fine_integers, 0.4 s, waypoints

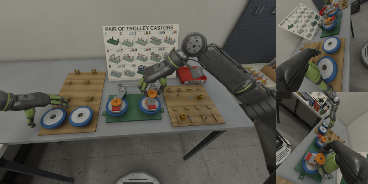R 417 -55 132, 0 2 -100, -7 100 2, 37, tips 15 19 125, 24 71 125, 6 72 125, -10 43 56, -22 41 51. L 355 364 60, 1 0 -100, -69 72 -1, 96, tips 15 19 119, 21 -113 120, 4 -114 121, -12 -114 117, -28 -111 97. Base. Head 0 48. Camera 100 2 490, 67 0 -74, 0 -100 0
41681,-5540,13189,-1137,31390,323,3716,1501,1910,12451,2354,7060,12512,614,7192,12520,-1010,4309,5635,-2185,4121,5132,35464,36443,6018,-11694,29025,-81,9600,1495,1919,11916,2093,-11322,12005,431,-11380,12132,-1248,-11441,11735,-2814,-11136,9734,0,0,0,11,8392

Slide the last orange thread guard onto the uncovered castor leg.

41689,-5521,12469,-1150,31398,313,2229,1524,2800,12334,2299,6676,12432,612,6715,12408,-1031,4287,5644,-2151,4120,5134,35473,36451,6014,-11693,29023,-71,9600,1498,1949,11905,2091,-11321,12006,434,-11400,12127,-1249,-11438,11739,-2849,-11110,9771,2,-15,-2,40,8372
